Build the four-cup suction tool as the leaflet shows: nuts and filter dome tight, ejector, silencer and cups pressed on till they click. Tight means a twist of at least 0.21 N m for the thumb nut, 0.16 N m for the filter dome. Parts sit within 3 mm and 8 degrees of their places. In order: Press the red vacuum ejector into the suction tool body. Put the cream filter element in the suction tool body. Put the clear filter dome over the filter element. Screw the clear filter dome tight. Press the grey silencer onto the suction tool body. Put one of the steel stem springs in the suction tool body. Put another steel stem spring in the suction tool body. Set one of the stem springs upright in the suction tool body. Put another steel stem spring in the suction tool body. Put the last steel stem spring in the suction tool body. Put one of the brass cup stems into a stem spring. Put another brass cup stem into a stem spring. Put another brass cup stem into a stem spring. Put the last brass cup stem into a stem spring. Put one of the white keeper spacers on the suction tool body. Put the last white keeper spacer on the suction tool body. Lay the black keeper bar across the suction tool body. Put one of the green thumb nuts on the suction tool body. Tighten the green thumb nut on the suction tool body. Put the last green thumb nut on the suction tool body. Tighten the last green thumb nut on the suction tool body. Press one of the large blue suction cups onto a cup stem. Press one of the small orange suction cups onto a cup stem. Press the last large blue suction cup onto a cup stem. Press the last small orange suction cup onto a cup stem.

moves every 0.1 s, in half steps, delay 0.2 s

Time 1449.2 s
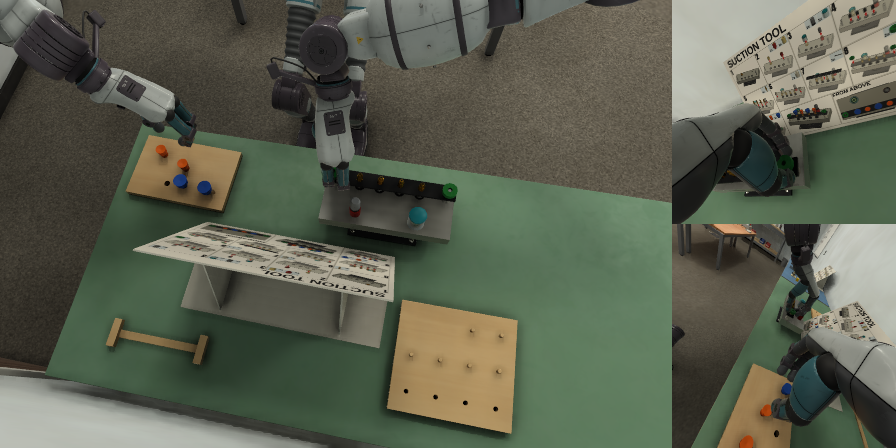C569 R407705385500600500594500465040t522528653i534589654m509588655e310660477 L490713366501600500491500600021t521463653i533422655m509423654e597626406

L500500500500552502500
L500500500500552502500t500490498i500506499m500504499
L500502498500552502500t500491498
L500502498500552502500t501489497i499506498e542534527
L500500498500552502500t501487497i499506498m499505498e537534524
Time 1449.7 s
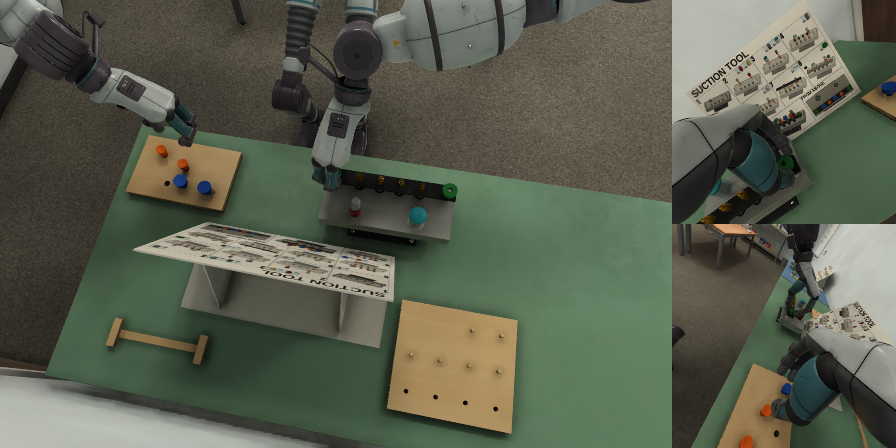C569 R407705385500600500594500465040t522528653i534589654m509588655e310660477 L490713366501600500536500593021t521464653i534422655m509423654e610632415

L500500498500552502500t501486496i499506498e530528521
L500500498500552502500e524520518
L500500498502552502500e519518513
L500500498502552502500e514518508
L500500498500552500500e508518500
